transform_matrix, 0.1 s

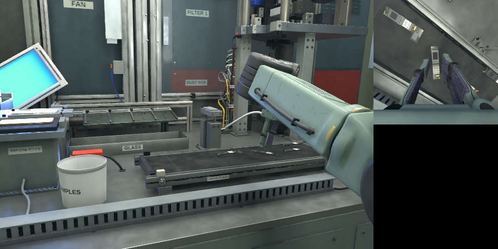R 524 -632 869, 23 -7 -97, -16 -99 3, 28. Camera 342 363 1124, 43 -88 -20, -90 -44 1
matrix: 0.960 -0.162 0.230 0.524 -0.150 -0.986 -0.071 -0.632 0.238 0.033 -0.971 0.869; gripper: 0.028

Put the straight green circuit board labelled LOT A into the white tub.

matrix: 0.994 0.069 0.082 0.519 0.070 -0.997 -0.012 -0.631 0.081 0.018 -0.997 0.872
